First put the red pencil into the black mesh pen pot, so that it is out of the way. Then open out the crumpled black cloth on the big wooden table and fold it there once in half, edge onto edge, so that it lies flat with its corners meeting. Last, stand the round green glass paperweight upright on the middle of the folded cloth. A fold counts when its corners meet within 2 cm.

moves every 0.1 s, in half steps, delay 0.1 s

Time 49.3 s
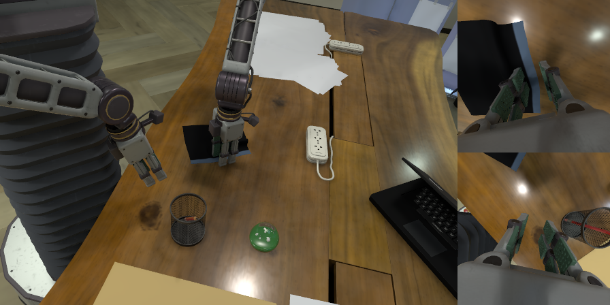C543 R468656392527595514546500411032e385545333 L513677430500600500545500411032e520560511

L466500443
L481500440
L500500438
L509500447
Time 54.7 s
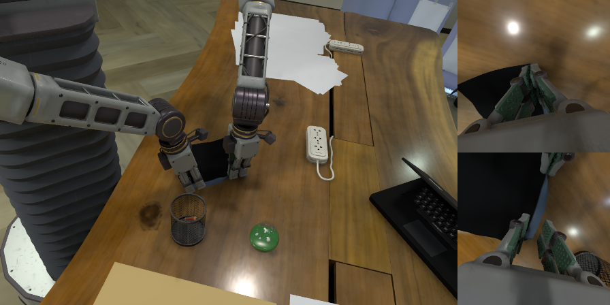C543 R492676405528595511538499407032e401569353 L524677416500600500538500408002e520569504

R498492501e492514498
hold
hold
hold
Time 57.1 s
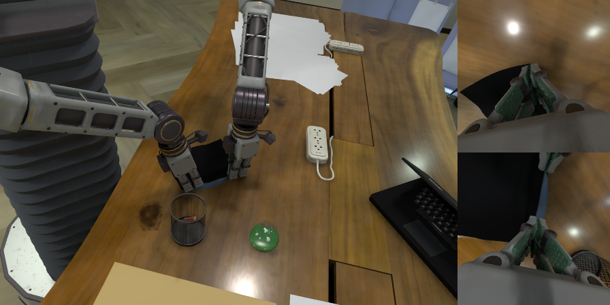C543 R492676403528595512538500407001e398573352 L524677416500600500538500408002e520570504

hold
R498502501
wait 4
R494492506499500498500 L496492505497500499500
R491480512498500496500 L492482511
R487462521494500497500 L487462518494500497500
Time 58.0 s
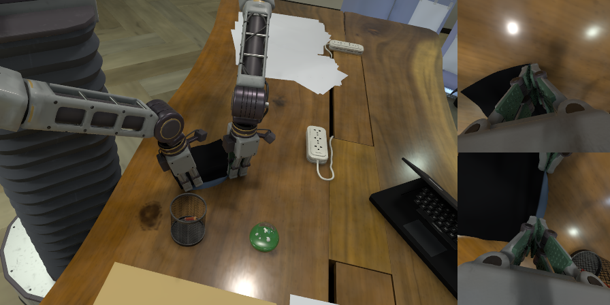C543 R492675405529595511538499407001e398571351 L523676417501600499538499408002e520568505

R480446529491500496500 L481444529491500496500
R473444542488500495500e507470496 L477442540488500495500
R468452550484500495500e505494504 L471452548484500495500
R466464558481500495500e509512516 L466466555481500495500
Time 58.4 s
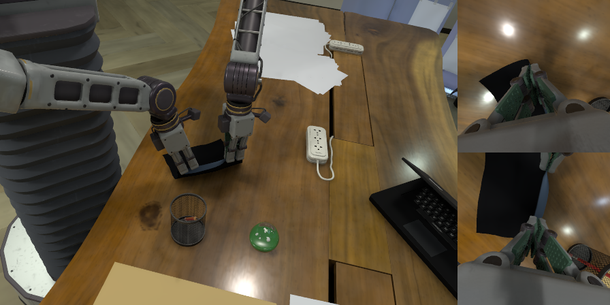C543 R486664413533594502538489408001e399566350 L518665426505599489538488408002e519551515

R461480562480502493500e512524525 L464478559480500493500
R462492564480502493500e517526534 L464490559482500492500
R465502561481500495500e515534540 L466500555482500492500
R470516549484500495500e507546537 L471516546485500494500
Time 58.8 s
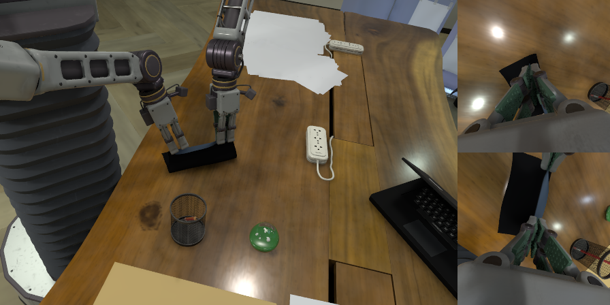C543 R479662426538592489536474410001e402571356 L511662438511596475537473411002e516535521

R476530539487500493500e497558536 L475528537488500495500
R482536526491500496500e491558530 L480534527492500498500
R486534517495500498500e494540526 L487534518495502498500
R491528509 L491526509
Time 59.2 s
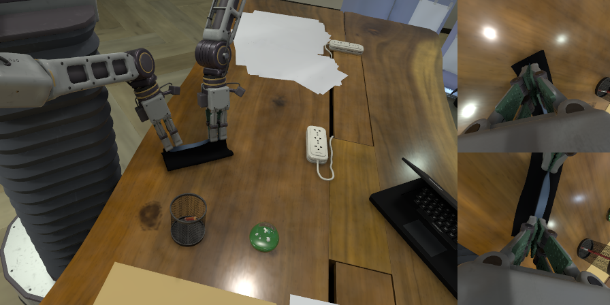C543 R475668432540590483535467412001e401580362 L507669444512594469536467413002e515535522

R496516505 L497514504499500498500
L498506501
R497498499499500498500
hold
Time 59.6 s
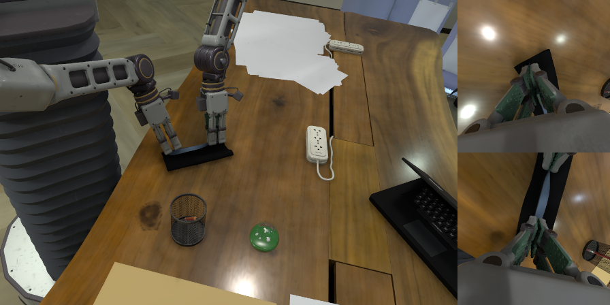C543 R475672433541590482535467413001e401583364 L507672445513594468536466413002e516539522

hold
R495498507 L495498507
R493500516498500501500 L492498514
R491502516e501514513 L491498516
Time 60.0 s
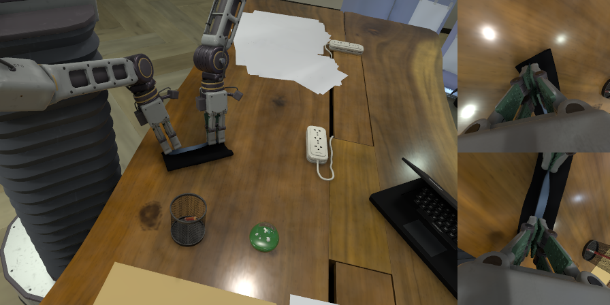C543 R474672434541589482535466413001e401583364 L507673445513594468536466413002e516538522

R492500514498498501526e494518510 L491498516500498500526
R493500508
R495498503500500500500 L496496502
R497498499
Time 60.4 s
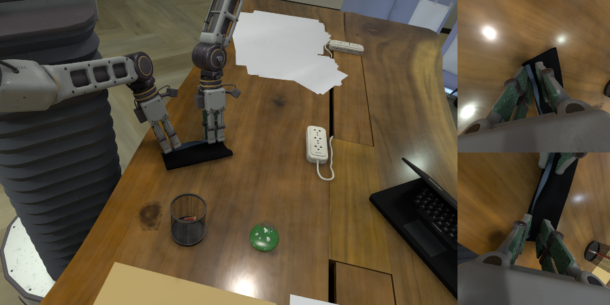C543 R473672437540590481536466413027e400586366 L505673448513594468536466413027e515537522

hold
R498496501
R496494502 L496494502
R496484502 L496482502
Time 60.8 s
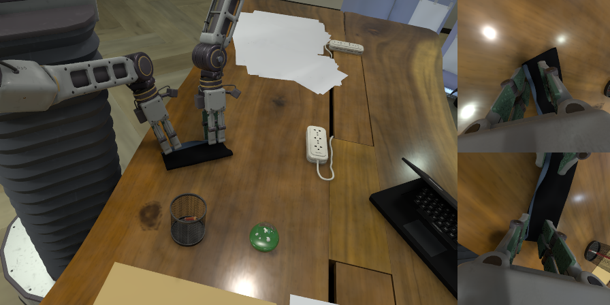C543 R473672437540590481536466413028e400586366 L505673448513594468536466413028e515537522

R497470499 L497468499
R493446495 L498448496
R484428493 L501432493
R469420481 L509442475503500501500
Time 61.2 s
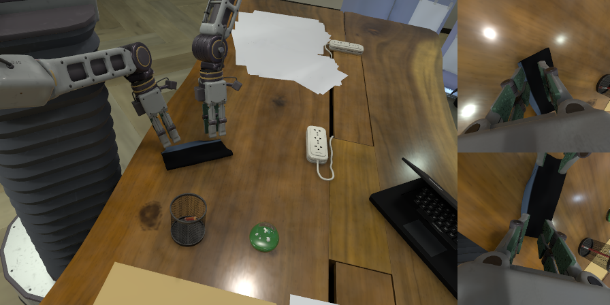C543 R472664436540590481536466413028e400584364 L505664448513594468536466413028e514531523

R449426466 L515464453505500502540
R437448457 L525486429508500502540
R433470453 L532496414509500504540
R431486454 L533500406510500506540
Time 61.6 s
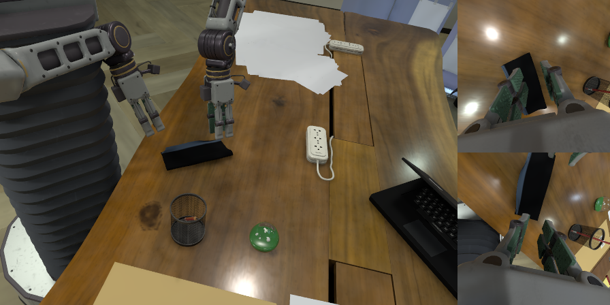C543 R461650428541590482536466413028e396577352 L510658435512596473537470412045e515530522

R433494457 L534500404511500503540
R448498467 L534500404511500503522
R466500480 L532498405509500504500
R484500491 L533498406509500504500e511598437
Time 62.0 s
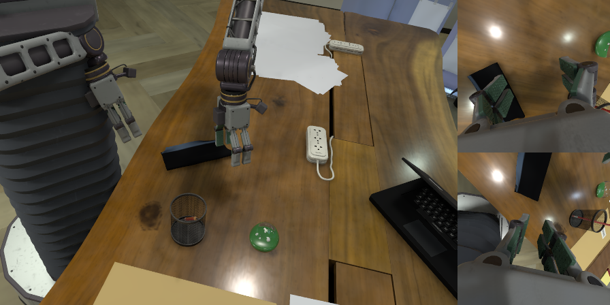C543 R449649420541590482536466413028e387574341 L519659414508598481538480410096e519552515

R492498498 L533500406510500501500
L533500402510500501500
L533498402511500503500
L533498402511500503500
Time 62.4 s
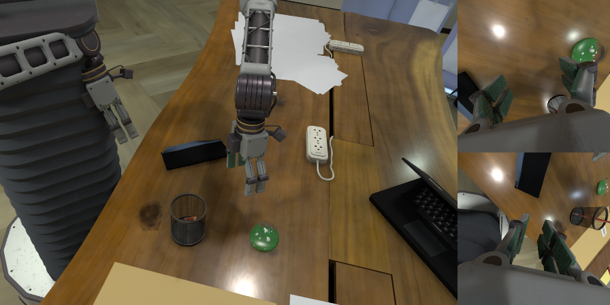C543 R448649419540590481536466413028e385574340 L527659393504599489538488408096e521573498

L534498401508500502500
L533500406508500502500
L530500417509498500500
L523498437506498499500
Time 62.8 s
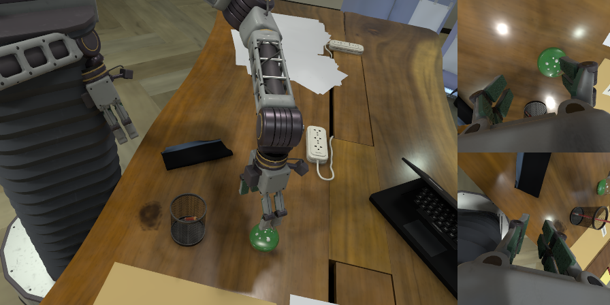C543 R448649419540590481536466413028e386574340 L535660371500600497538498408096e519585474

L514496460504500498500
L508498482
hold
hold
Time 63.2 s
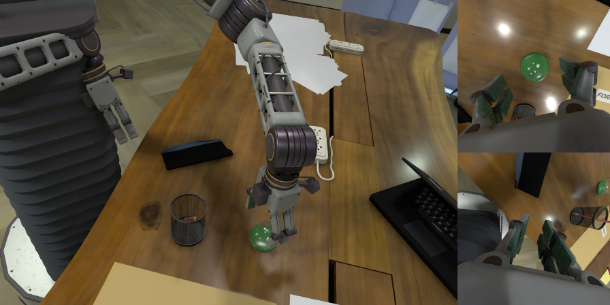C543 R448649419540590481536466413028e386574340 L538660363500600500538500408096e517587461

hold
R497498499 L500504500
L499512498
L499526498
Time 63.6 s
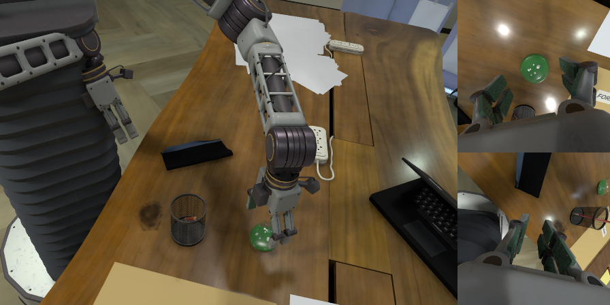C543 R448649419540590481536466413028e386574340 L538661363500600500538500408096e517587461

L499536498500500500500
L498542501
L498538501
L496528502
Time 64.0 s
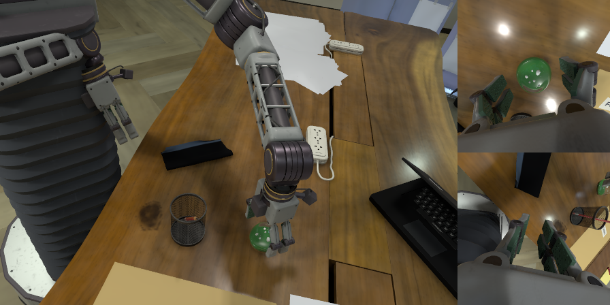C543 R448649419540590481536466413028e386574340 L538671363500600500538500408096e514590458

L496516502
L498506501
hold
hold
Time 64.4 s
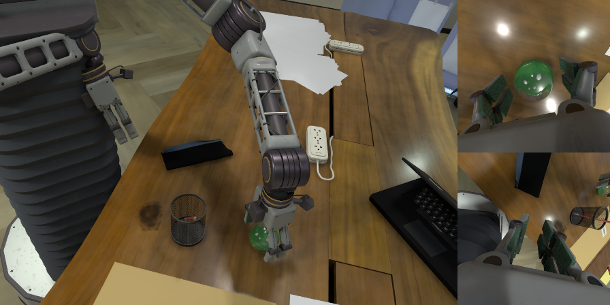C543 R448649419540590481536466413028e386574340 L538674363500600500538500408096e514591458

L498494501500500500464
hold
hold
hold
hold
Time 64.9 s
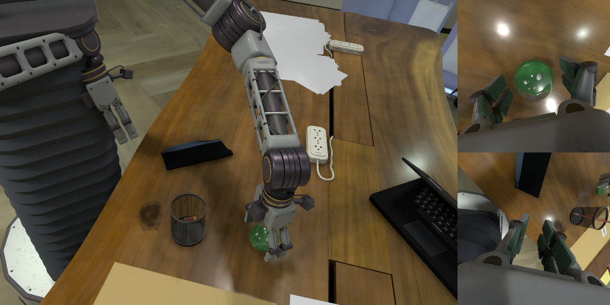C543 R448649419540590481536466413028e386574340 L539674363500600500538500408095e514591458

hold
hold
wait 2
L496490502
L496480502
